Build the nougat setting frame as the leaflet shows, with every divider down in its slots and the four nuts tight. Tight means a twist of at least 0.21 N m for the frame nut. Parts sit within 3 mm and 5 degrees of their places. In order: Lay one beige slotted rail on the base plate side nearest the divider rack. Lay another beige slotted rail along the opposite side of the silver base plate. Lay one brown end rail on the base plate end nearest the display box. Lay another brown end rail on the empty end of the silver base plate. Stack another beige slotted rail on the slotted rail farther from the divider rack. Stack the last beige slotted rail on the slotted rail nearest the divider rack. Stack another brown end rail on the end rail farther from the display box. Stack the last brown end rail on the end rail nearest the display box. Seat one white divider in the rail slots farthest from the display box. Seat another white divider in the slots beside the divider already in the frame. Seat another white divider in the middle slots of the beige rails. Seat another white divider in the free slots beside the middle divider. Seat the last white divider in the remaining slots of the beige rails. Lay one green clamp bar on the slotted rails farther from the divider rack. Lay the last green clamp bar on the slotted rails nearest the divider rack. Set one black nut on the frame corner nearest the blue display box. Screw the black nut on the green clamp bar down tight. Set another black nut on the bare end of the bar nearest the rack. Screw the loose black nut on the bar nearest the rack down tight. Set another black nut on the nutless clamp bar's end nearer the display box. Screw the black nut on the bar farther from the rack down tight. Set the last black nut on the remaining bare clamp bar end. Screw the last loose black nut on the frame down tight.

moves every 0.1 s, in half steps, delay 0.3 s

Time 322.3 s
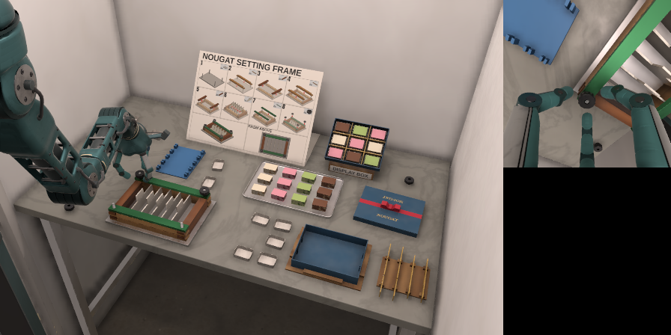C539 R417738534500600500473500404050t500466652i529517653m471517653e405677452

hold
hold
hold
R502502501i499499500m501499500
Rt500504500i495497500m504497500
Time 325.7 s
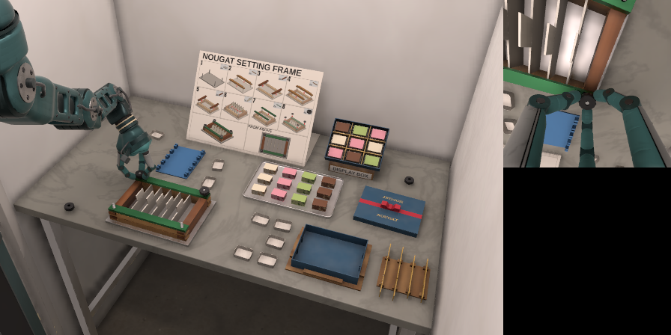C539 R417739534500600500417501556025t500480651i518511653m482511652e402652485

Rt500498501i503502500
R498500499500494500500
R498500499499468502500
R501500498499438502500
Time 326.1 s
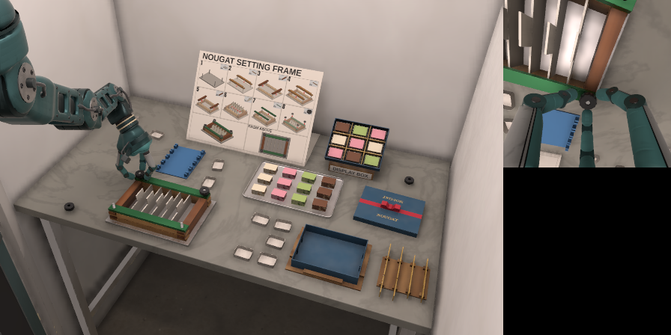C539 R417739535500600500417500556037t500473652i524514652m477513652e402652485

R501500498500420500500
R501500498502416501500
R499502498502414501500
R501502498500414500500
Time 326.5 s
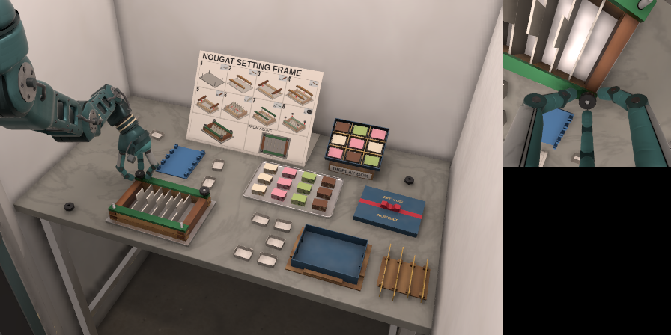C539 R417739535499600499404500527038t500473652i524514652m476514652e400663475

R500500500500412500500
R500498500502414501500
R501498498502442499500
hold
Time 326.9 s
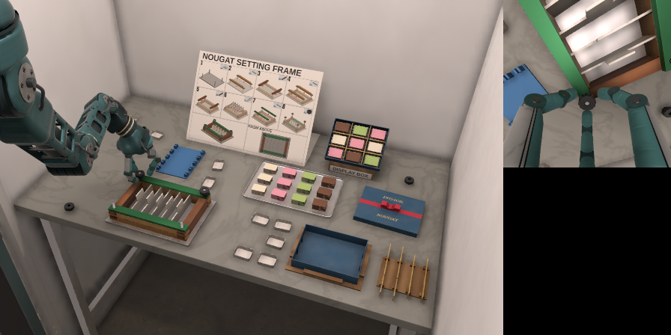C539 R417739535500600499407499464038t500473652i524514652m476514652e401672462

hold
hold
Rt500501500i499499500
Rt500504500i496498500m503498500
